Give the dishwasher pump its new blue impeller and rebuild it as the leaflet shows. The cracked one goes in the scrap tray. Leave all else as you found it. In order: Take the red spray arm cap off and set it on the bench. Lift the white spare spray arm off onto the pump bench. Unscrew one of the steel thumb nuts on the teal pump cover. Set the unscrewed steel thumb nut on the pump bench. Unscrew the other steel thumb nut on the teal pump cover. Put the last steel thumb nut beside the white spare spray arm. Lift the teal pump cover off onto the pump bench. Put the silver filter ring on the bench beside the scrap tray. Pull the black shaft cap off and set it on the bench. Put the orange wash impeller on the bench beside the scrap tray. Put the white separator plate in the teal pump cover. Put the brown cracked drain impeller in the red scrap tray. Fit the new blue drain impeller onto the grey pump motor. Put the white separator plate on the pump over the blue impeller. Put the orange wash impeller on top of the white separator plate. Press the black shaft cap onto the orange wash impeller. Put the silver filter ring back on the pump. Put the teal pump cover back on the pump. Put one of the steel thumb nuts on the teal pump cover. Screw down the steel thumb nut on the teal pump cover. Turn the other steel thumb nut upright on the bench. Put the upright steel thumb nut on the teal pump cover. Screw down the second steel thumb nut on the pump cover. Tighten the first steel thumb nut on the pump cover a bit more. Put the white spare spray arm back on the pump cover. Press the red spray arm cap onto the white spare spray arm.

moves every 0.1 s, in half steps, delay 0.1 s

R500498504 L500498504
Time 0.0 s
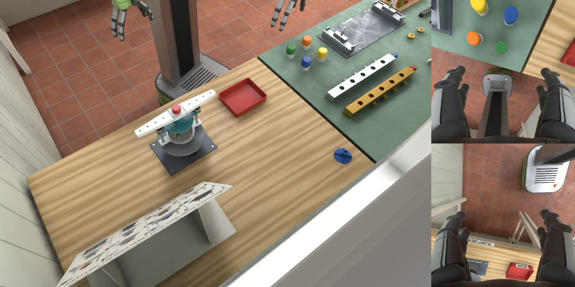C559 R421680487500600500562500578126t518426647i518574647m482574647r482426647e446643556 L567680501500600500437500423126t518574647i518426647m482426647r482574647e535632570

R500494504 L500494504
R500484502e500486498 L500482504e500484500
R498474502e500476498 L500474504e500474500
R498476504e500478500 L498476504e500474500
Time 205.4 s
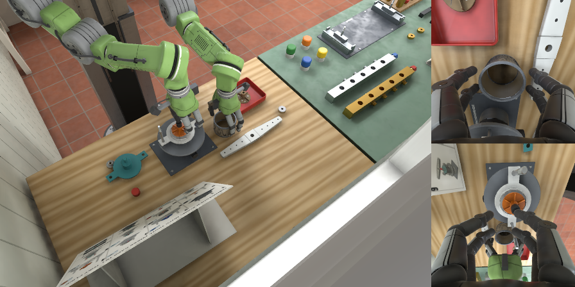C559 R476683379506600505442500582035t519477646i518528649m482524647r482477646e408639417 L505712402499600500557500418090t518553647i518447646m482447647r482553647e466648468

hold
hold
R486468495t500498500i500501500m500501500r500498500 Lt500494500i500506501m500504500r500495500
R466442489501498503500 Lt500489500i500512501m500510500r500490500
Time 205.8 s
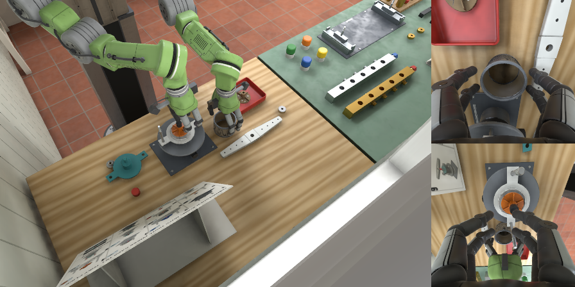C559 R476682380506600505442500582031t519477646i518524646m482524647r482477646e407638417 L504712402499600500557500418090t518552647i518447646m482447647r482553647e466648468

R433450478500496507500m500501500 Lt500489500i500512500m500511500r500489500
R405476468500496510500e456472496 Li500511500m500511500r500489500
R391492461500496510500e447468500 Lt500496500i500504500m500504500r500495500
R389498460502496511500e448470501 Lt500505500i500504500
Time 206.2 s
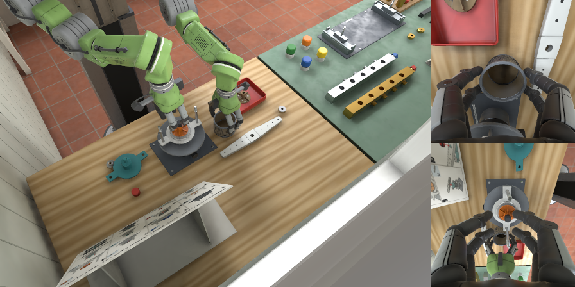C559 R464674375503600504441498581034t519475646i518524647m482525647r482475647e402634416 L505712402499600500557500418069t518543647i518457647m482457647r482543647e466648468

R391510461501496513500e456484501 Lt500499500i500512499m500511499r500488499
R400522462501494513500 L500492500t500492499i500520497m500520497r500480497
R412550466501494513500 L499466502t500490499i500521496m500521496r500478496
R425574472499496512500 L499434502r500477496
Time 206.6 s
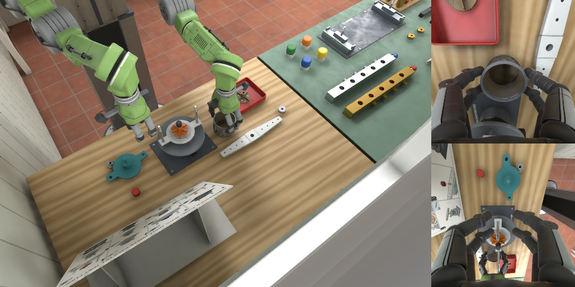C559 R439677365495600505438493578034t519475646i518525647m482525647r482475647e390632417 L504711402499600500557500418067t518543647i518460647m482460647r482543647e466647468

R439586479499496512500 L497408501m500518497
R453586484499496509500 L491394499
R471576492498498506500 L485388497
R485560497 L483388493
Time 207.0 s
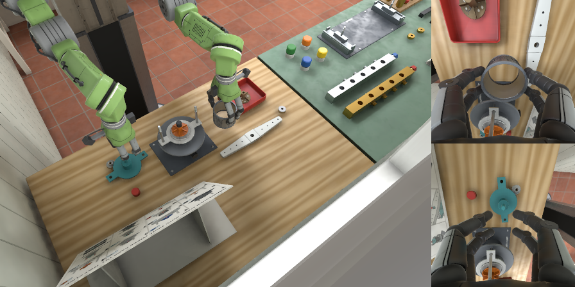C559 R429693361488599505437488577034t519475646i518525647m482525647r482475647e387638417 L504694401500600499557499418066t518543647i518461646m482460646r482543647e466643467

R496534499 L478392490
L467396484
L443420473e485434480
L421444462e476442478
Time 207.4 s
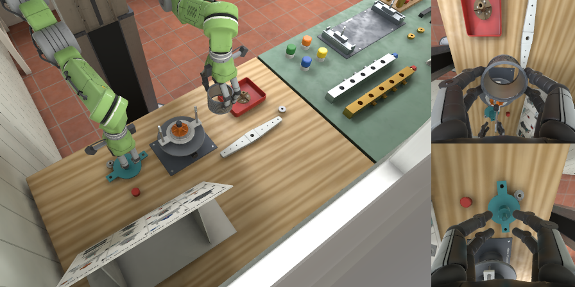C559 R427701360487599505437488577034t519475646i518525647m482525647r482475647e386642418 L498670398500600499557499418066t518543647i518461646m482460646r482543647e464628463

L407472455e471460475
L402488452e471482468
L407502455500500500500e472498471
L421512462
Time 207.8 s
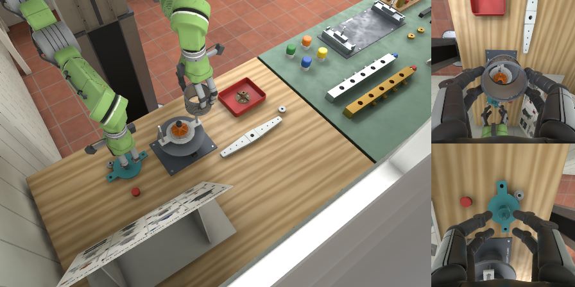C559 R427701360487599504437488577034t519475646i518525647m482525647r482475647e386642418 L478665388500600500557500418066t518543647i518461646m482460646r482543647e458623458

L447530475
L469546486
L486558495
L494560501
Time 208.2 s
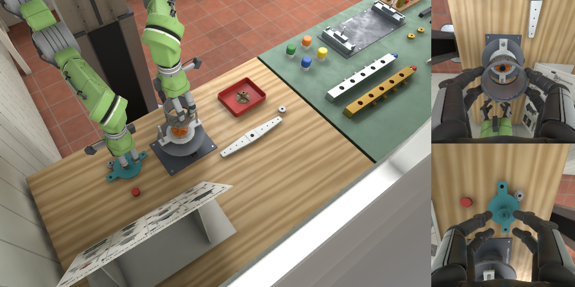C559 R427701360487599504437488577034t519475646i518525647m482525647r482475647e386642418 L468673382500600500557500418066t518543647i518461646m482460646r482543647e455629456

L499556504
L499546504
L501528503
hold
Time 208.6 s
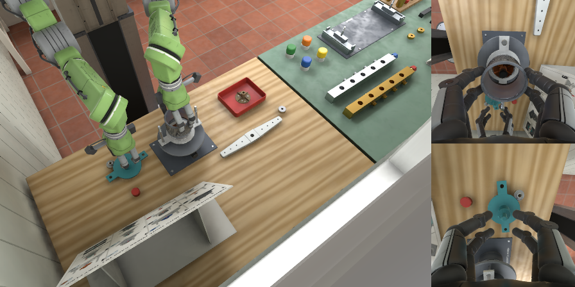C559 R427701360487599504437488577034t519475646i518525647m482525647r482475647e386642418 L468684383500600500557500418066t518543647i518461646m482460646r482543647e455634457

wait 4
R501498503 L499498504
hold
L501498503
hold
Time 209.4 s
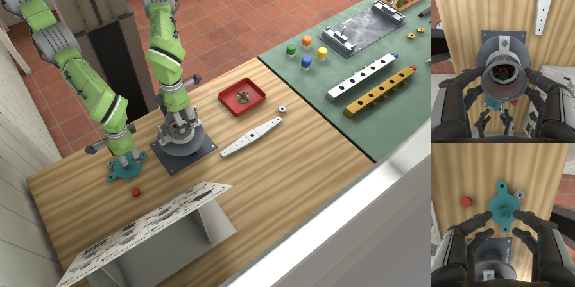C559 R427701360487599504437488577034t519475646i518525647m482525647r482475647e386642418 L468684383500600500557500418066t518543647i518461646m482460646r482543647e455635457

hold
R495518507501494498500 L499506504
R492536509502488497500 L498512506
R490544508 L498512506
R492540504499496497500 L499508504498500499500
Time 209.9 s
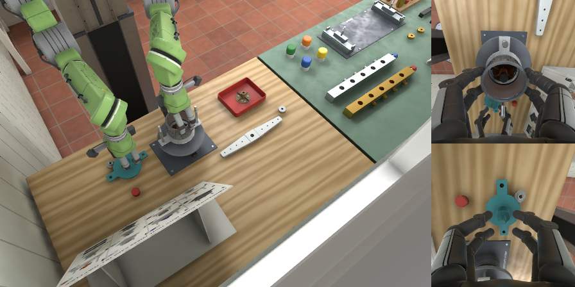C559 R426706361488599505433488573034t519475646i518525647m482525647r482475647e385644418 L468686383500600500557500418066t518543647i518461646m482460646r482543647e455635457

R495538504 L501506503
R495536504 L502504504
R498522503 L499502502
L496500499
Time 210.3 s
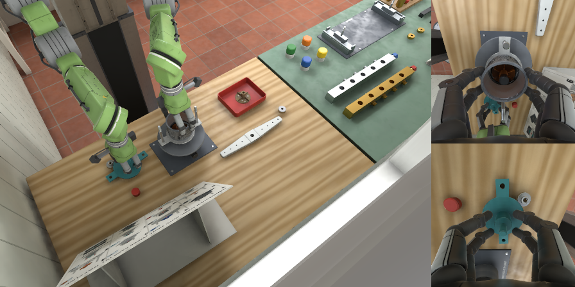C559 R425715361488599505432489572034t519475646i518525647m482525647r482475647e384648419 L468688383500600499557499418066t518543647i518461646m482460646r482543647e454637458

L498500499
L502500501
L501502506
L497502508
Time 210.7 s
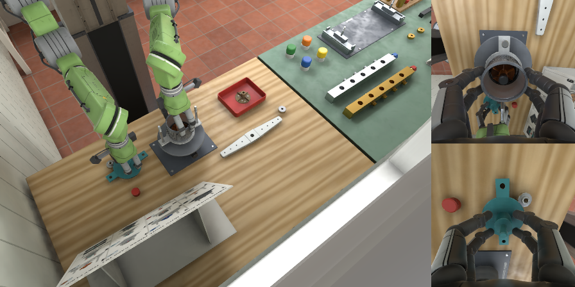C559 R425715361489599505432489573034t519475646i518525647m482525647r482475647e384648419 L468688383500600499557499418066t518543647i518461646m482460646r482543647e454637458

L498502506
L502500501
L503500499
hold
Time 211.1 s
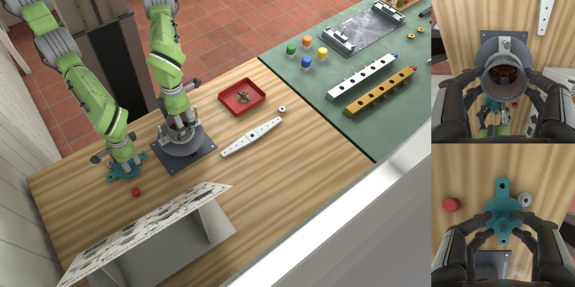C559 R425715361489599505432489573034t519475646i518525647m482525647r482475647e384648419 L468688383500600499557499418066t518543647i518461646m482460646r482543647e454637458

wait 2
Rt500504500i500494500m500494500r500505500 L499502502t500496500i500509499m500509499r500488499
R499500502t500510500i500489500m500489500r500511500 Lt500499500i500500501m500500501r500499500
Rt500511500i500488500m500488500r500512500 Lt500501500i500499500m500499500r500501500
Rt500511501i500494500m500494500r500511500 L501500503t500502500i500499500m500499500r500501500
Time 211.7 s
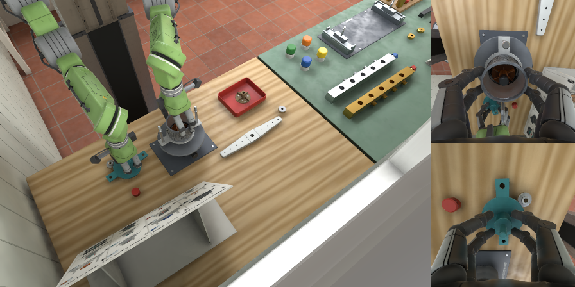C559 R425715361489599505432489573021t519481646i518518647m482518647r482481647e384648419 L468688383500600499557499418068t518544647i518459647m482459647r482544647e454637458

R499498502t500504501i500495500m500494500r500505500 L501498503t500502500i500499500m500499500r500502500
Rt500499500i500498499m500498499r500501499 L501490503t500503500i500498500m500498500r500502500
Rt500503498i500492497m500491497r500507497 L501460503t500508500i500488500m500489500r500509500
R499496502t500508496i500486494m500486494r500513494 L505434503500498500500m500489500r500508500
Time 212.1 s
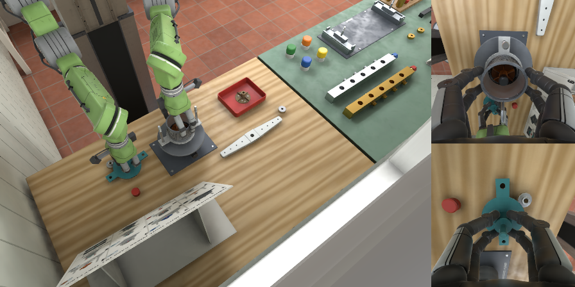C559 R425715361489599505432489573011t519486647i518513647m482513647r482486647e384648419 L468687383500600499557499418073t518547647i518457647m482457647r482547647e455636458

R499488502t500512495i500484493m500484493r500518492 L533430516500494500500m500492500r500505500
R501476503t500509496i500488495m500489495r500513494 L564446530502490501500i500497500
R503456502t499507497i500490496m500491496r500512495 L588470542502486501500
R503436502i500489495 L602490546502484501500
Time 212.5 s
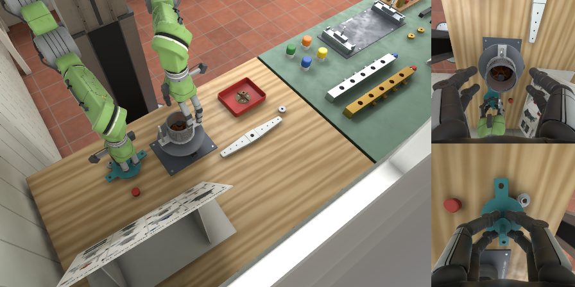C559 R425712361489599505432489573005t519489646i518510646m482510646r482489646e384646420 L477675387500600499561499421090t518553647i518447647m482447647r482553647e459630460

R505416503t499508496i500487494m500488495r500513494 L606500547501484498500
R508404506t499509495i500485493m500486493r500515493e507452493 L603506547501484498500
R513398506t499511495i500484492m500484493r500517492 L599518547501484498500
R513398509 L596530545500484500500
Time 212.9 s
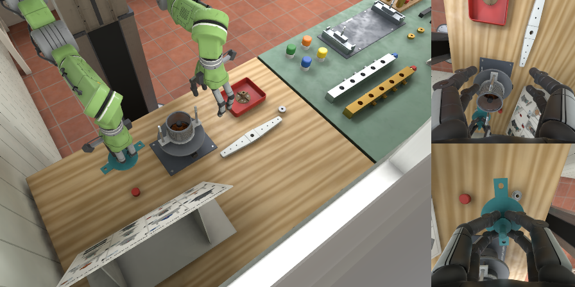C559 R426694362489599504432490573005t519489645i518510645m482510645r482489645e385638419 L499675396500600500570500429090t518553647i518447647m482447647r482553647e466630463

R519402511m500485493 L594542543500484500500
R527406514500502500500 L594544541499482497500
R547424523499504497500 L594548541499482497500
R568446532499506497500 L592546539499484497500
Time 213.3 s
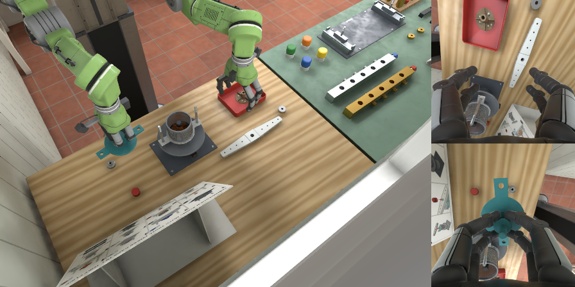C559 R431674364490599503433491573004t519490645i518510645m482509645r482489645e388628419 L519684405499600500578500438090t518553647i518447647m482447647r482553647e475634465

R582470540498508496500 L592546539498484499500
R587488543497508493500 L594546541498484499500
R587498546497508491500e537500503 L594546541499484497500
R586500545497510491500e537494506 L590546538499484497500e528502498
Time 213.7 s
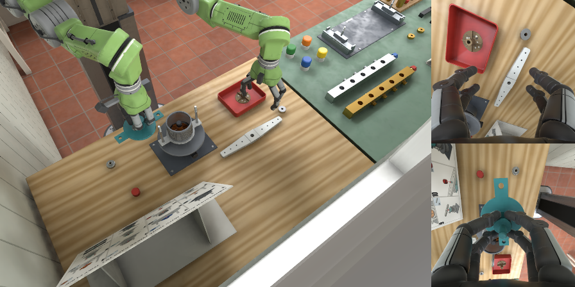C559 R449669372493600502436494577004t519490645i518510645m482509645r482490645e396626419 L539695414499600500585501448090t518553647i518447647m482447647r482553647e485635466

R580500543496508492500e520494502 L580550536499486497500e553490498
R571498537497508493500 L569554531500488500500
R554500528497506493500 L542554520498492499500
R536506518499504494500 L518550510499496497500
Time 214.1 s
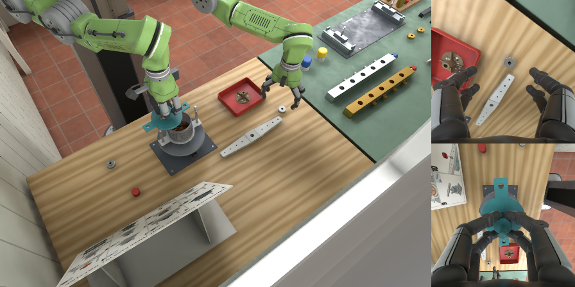C559 R466669381498600500441498581004t519490645i518510645m482509645r482490645e403625420 L556706421498600500590502456090t518553647i518447647m482447647r482553647e496633465

R516506511e513518499 L502530501e505504496
R501500503 L496508499
hold
hold
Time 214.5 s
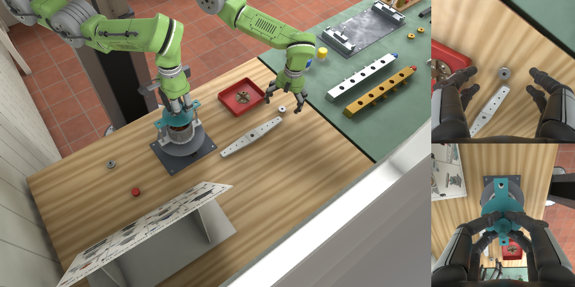C559 R469670382499600500442500582004t519490645i518510645m482509645r482490645e404627420 L557712421499600500590501457090t518553647i518447647m482447647r482553647e496634465

hold
hold
L498498499
R497500498 L497498498
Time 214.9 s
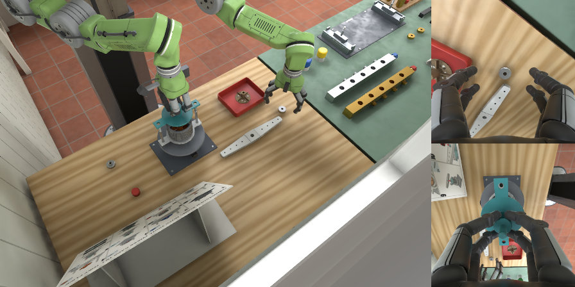C559 R469670382500600500442500581004t519490645i518510645m482509645r482490645e404628420 L557712421500600500590500457090t518553647i518447647m482447647r482553647e496634465

hold
hold
hold
R496498502
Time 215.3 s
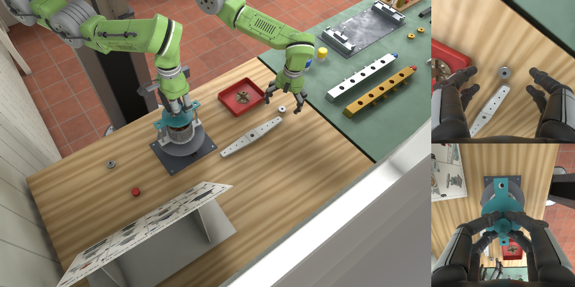C559 R469671382500600500442500581004t519490645i518510645m482509645r482490645e404628420 L557712421500600500590500457090t518553647i518447647m482447647r482553647e496634465

R496500502498502499500 L497500501t500493500i500505500m500505500r500495500
R498506503498504499500 L499506502t500487500i500510500m500510500r500489500
R498508503 L499512502i500511500m500511500r500489500
R497508501 L500516500i500511500m500511500r500488500
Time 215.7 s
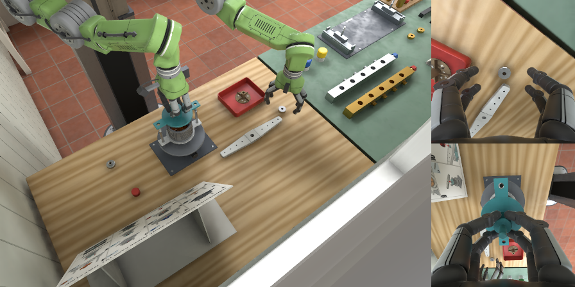C559 R469672382500600499443500582004t519490645i518510645m482509645r482490645e404629421 L557713421500600500590500457075t518544647i518453647m482453647r482546647e497634464

R497508501 L498514499t500497500i500512500m500512500r500488500
R496508499 L498512499t500497500i500512500m500512500r500488500
R497504501 L497512501t500493500i500512500m500512500r500488500
L497514501t500489500i500512500m500512500r500488500
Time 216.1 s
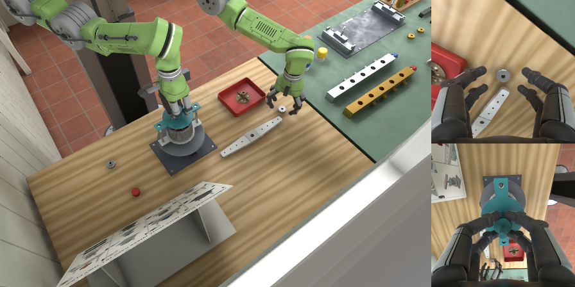C559 R469674382500600499443500582004t519490645i518510645m482509645r482490645e404630421 L558717421499600500590501457056t518539647i518467647m482467647r482533647e498634464

R497498501 L496512502t500488500i500511500m500511500r500493500
L496512502498500499500t500487500i500506500m500506500r500494500
L498510503t500497499i500504499m500504499r500496499
L498508503t500494498i500511497m500511497r500488497
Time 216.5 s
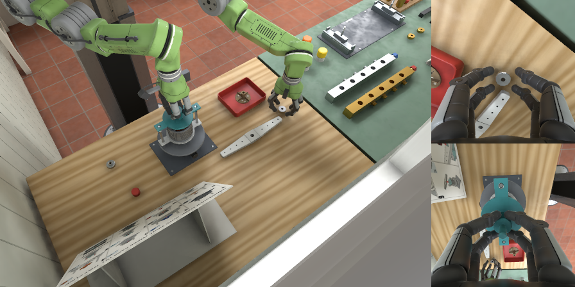C559 R469674382500600499443501582004t519490645i518510645m482509645r482490645e404630421 L558720421500600500590500457030t518524647i518478647m482478647r482523647e498635463

L497504501t500498499i500502499m500502499r500498499
Lt500493499i500507498m500507498r500493498
Lt500500501i500496501m500496501r500504501
Lt500499500i500501500m500501500r500499500
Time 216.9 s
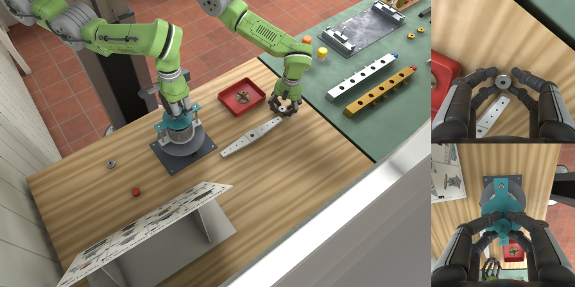C559 R469674382500600499443501582004t519490645i518510645m482509645r482490645e404630421 L558721421500600499590500457021t518520646i518483645m482483645r482517645e498635463

Lt500502501i500495502m500495502r500504502
Li500497501r500503501
Lm500497501
hold
R494498501 L496496502
hold
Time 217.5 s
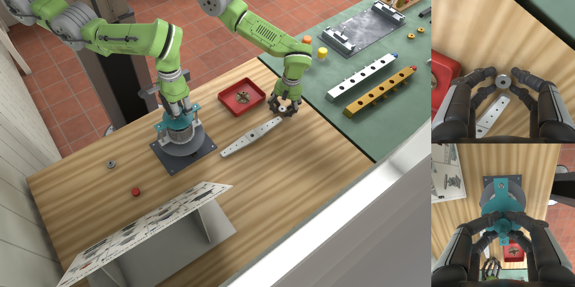C559 R469674382500600499443501582004t519490645i518510645m482509645r482490645e404630421 L558721421500600499590500457025t518521647i518480647m482480647r482520646e498635463

hold
hold
R497506501
R497514501
R497518501
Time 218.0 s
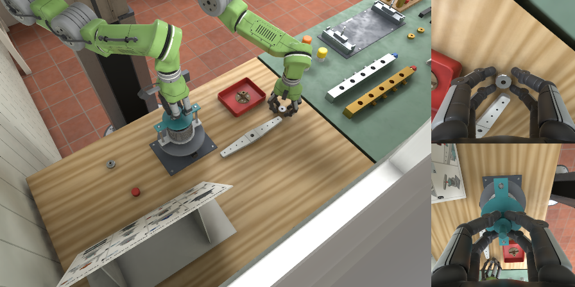C559 R469675382500600499443500582004t519490645i518510645m482509645r482490645e404630421 L558721421500600499590500457025t518521647i518480647m482480647r482521646e498635463

R497518501
R499512502
R499508504
R494504501
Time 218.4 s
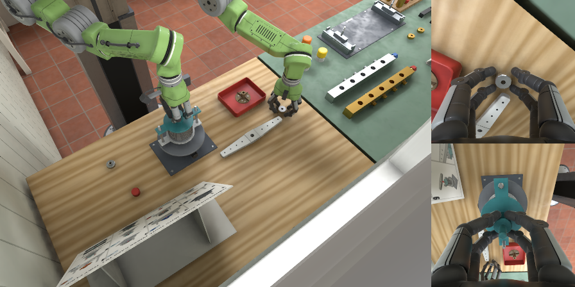C559 R469678382500600499444501583004t519490645i518510645m482509645r482490645e403633421 L558721421500600499590500457025t518521647i518480647m482480647r482521646e498635463

R491502499
R497502498
R501504498
R498504503
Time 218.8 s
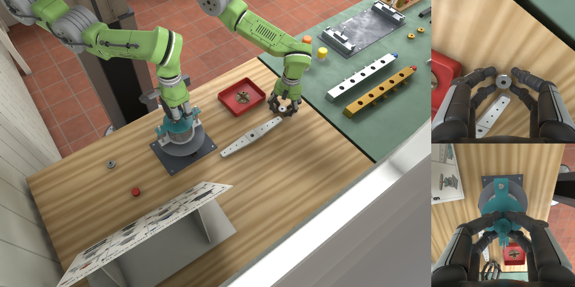C559 R469679382500600499443501582004t519490645i518510645m482509645r482490645e403633421 L558721421500600499590500457025t518521647i518480647m482480647r482521646e498635463

R493504507i501484493m501485493r501515493 L496498499
R495504504
R497502501
hold
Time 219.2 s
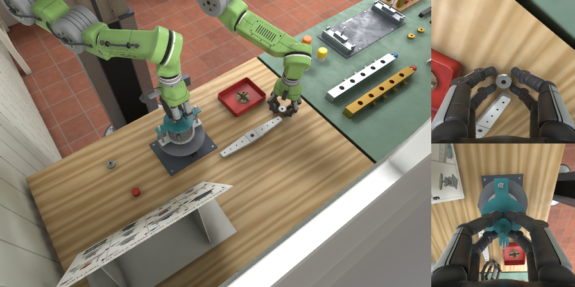C559 R469679382500600499443501582004t519490645i518510645m482509645r482490645e403633421 L558721421500600499590500457025t518521647i518480647m482480647r482521646e498635463

hold
R496504499t500505498i500492497m500492497r500508497 Lt500495500i500505500m500506500r500495500
Rt499500500i500499500m500499500r500501500
Rt500499500i500501500m500501500r500499500 Lt500495500i500505500
Rt500498500i500501500m500501500r500499500 Lt500495500i500505500m500506500r500495500
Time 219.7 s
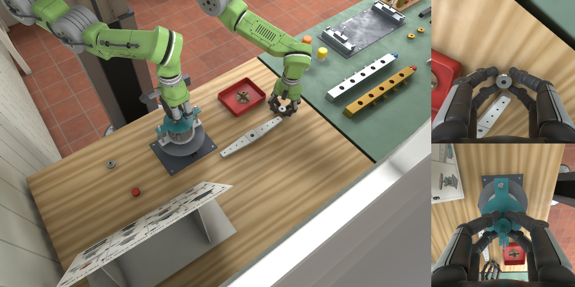C559 R469678382500600499443501582006t519489646i518511646m482510646r482489646e403633421 L558721421500600499590500457016t518516647i518484647m482485647r482516646e498635463

R496502499t500498500i500502500m500502500r500498500 Lt500495500i500505500m500506500r500495500
Rt500497500i500503500m500503500r500497500 Lt500495500i500505500m500506500r500495500
R497498501t499490500i500511500m500512500r500489500 Lt500495500i500505500m500506500r500495500
R497490501t499482501i500519501m500520501r500481501 Lt500495500i500506500m500506500r500495500
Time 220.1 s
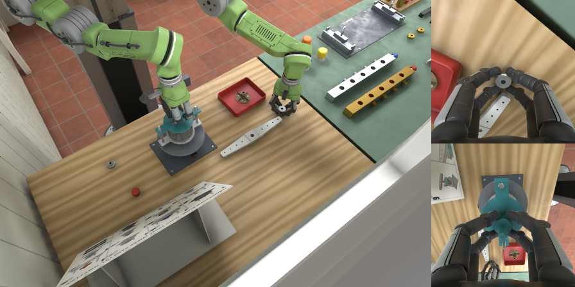C559 R469679382500600499443500582015t519484645i518515645m482515645r482485645e403633421 L558721421500600499590500457005t518510647i518489647m482491647r482512647e498635463

R497464501t499486501i500518501r500483501 Lt500495500i500506500r500495500
R496438499t500493501i500509501m500509501r500491501 L496492502t500495500i500506500r500494500
R494414501m500502500r500498500 L494466501t500495498i500506497m500507497r500494498
R488408496502496501500i500499500 L494434498500496500500t500490495i500515493m500515493r500486494
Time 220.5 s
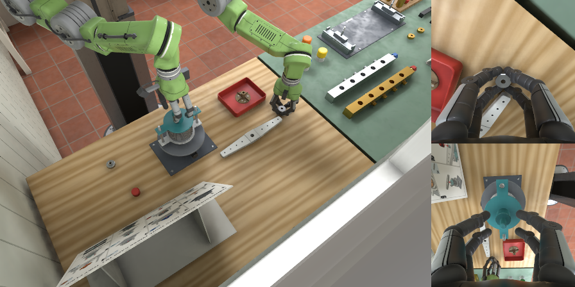C559 R469667382500600499443501582044t518471647i518530647m482530647r482470646e404626420 L558718421500600499590500457000t519507648i518492648m482492648r482508648e497635464

R458430480502486501500r500501500 L480412494501482498500t500485493i500521489m500521489r500480490
R426464463500474500500 L460404487501464498500t499485493i500522489m500522488r500478489
R407486452500466500500 L436414477500440500500r500482490
R402496449502462501500e455500495 L416430471501420503500m500519490
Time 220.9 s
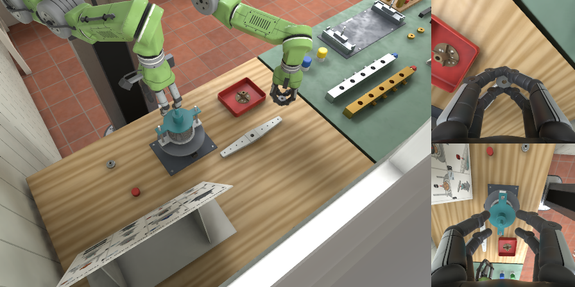C559 R457657375501600499431501572043t519471647i518530647m482530646r482471646e397619420 L551700418501600499598499481000t520503646i518496646m482499645r482505646e490636466

R403506450501462503500e460516491 L406446467501408503500t498491495i500516492m500514493r500484492e476500496
R410516454499462502500 L405452465501404503500t498489494i500519490m500518491r500481490
R417538465499462502500 L405454465502404501500i500519489m500518490
R426560478499460502500 L404454467502404501500r500480489
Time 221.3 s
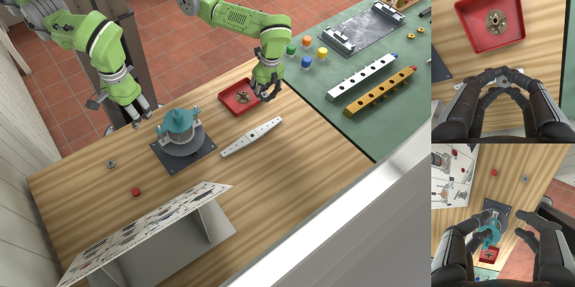C559 R438661365501600500413501550043t519471647i518530647m482530646r482471646e387623420 L532690410501600499588499547000t521502645i518496646m482500645r482506647e479638466

R431576487499462502500 L404454467499402502500i500520489
R436582490500464500500 L404454467499402502500
R438588491500464500500 L403454464501402503500
R440588492499464502500 L403454464501404503500e470486484
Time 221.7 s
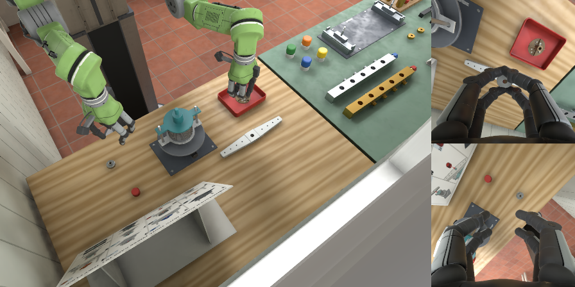C559 R424678363501600500403501524043t519471647i518530647m482530646r482471646e380632424 L512680402502600500536500593000t521501645i518496646m482501645r482508647e470639465

R441586493499464502500e476556517 L403462464501402503500e465472490
R441586493500464500500e477556516 L402470466501402503500e463466494
R447582495498468499500 L404482470500408500500e464476492
R459576496498476499500e489516512 L411490470500418500500e469492488
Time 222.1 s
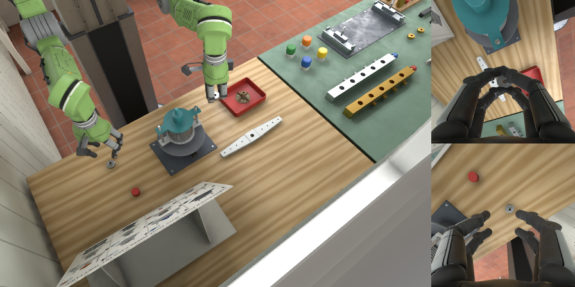C559 R412697361500600500400500498043t519471647i518530647m482530646r482471646e375642427 L493674394502600500468500595000t521499644i518495647m482501645r482508647e462633463

R474566499499484502500e494502505 L428502477499434502500r500477488e477508487
R487550501 L453506484499454502500
R496528502498498499500 L477506491499476502500
L492502497499492502500
